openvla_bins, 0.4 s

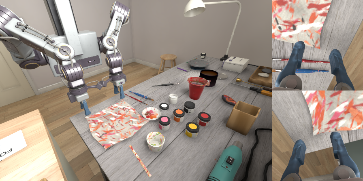R -229 82 579, 6 85 52, 61 39 -69, 45. L -88 16 671, 6 85 52, -60 -39 70, 45. Base. Camera 419, -6 -85 -52

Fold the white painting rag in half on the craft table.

135 136 133 128 128 128 159 131 138 130 128 128 128 159 128 128 128
